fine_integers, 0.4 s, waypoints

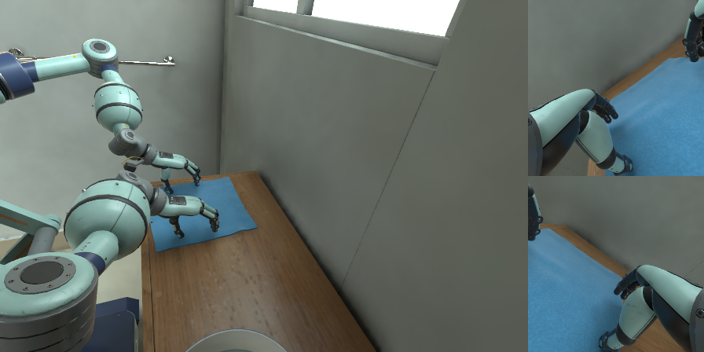R 557 -88 29, 26 0 -96, 96 -1 26, 70, tips 15 4 124, 21 89 126, 4 89 125, -13 90 122. L 550 114 27, 25 1 -97, -97 -1 -25, 69, tips 15 -5 125, 21 -89 126, 4 -90 125, -12 -90 121. Camera 473 -627 548, 37 76 -53, 92 -37 11
55653,-8827,2852,20830,20718,2776,7006,1474,418,12447,2124,8937,12554,394,8912,12505,-1276,9019,12208,54952,11366,2739,-20903,20727,-2636,6916,1471,-518,12451,2124,-8905,12572,394,-8962,12532,-1230,-8966,12146

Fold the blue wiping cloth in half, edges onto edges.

55515,-8863,2736,20826,20723,2779,7053,1535,329,12437,2128,8939,12552,391,8913,12501,-1273,9034,12208,55022,11384,2628,-20893,20734,-2646,7022,1497,-469,12460,2119,-8889,12573,398,-8964,12528,-1227,-8967,12142
